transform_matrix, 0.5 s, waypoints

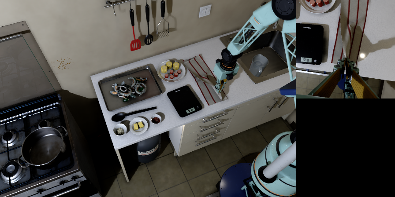R 579 131 155, 1 1 -100, 0 -100 -1, 2. Base. Camera -175 873 1537, 52 -17 -84, -36 -93 -3
matrix: 1.000 0.004 0.009 0.579 0.004 -1.000 0.011 0.131 0.009 -0.011 -1.000 0.155; gripper: 0.002
base: 0.000 0.000 0.000

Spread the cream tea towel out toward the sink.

matrix: 1.000 0.000 0.002 0.578 0.000 -1.000 0.001 0.002 0.002 -0.001 -1.000 0.169
